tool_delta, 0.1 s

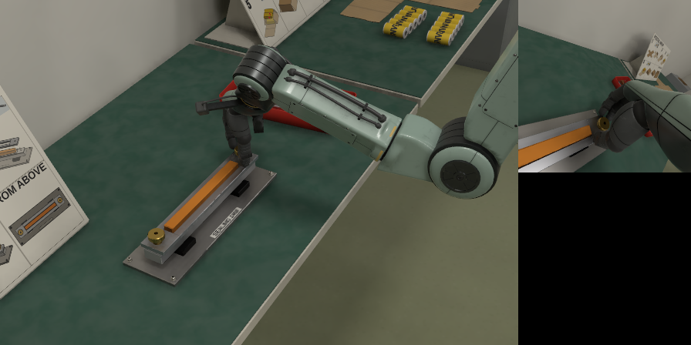R -62 816 1139, 0 100 0, -20 0 98, 36, tips 19 29 149, 31 84 150, 8 83 150, -13 48 79. Camera 1737, -2 61 79, 100 4 0

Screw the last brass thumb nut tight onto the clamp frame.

R500501500500500490501t500500500i500500500m500500500r500500501
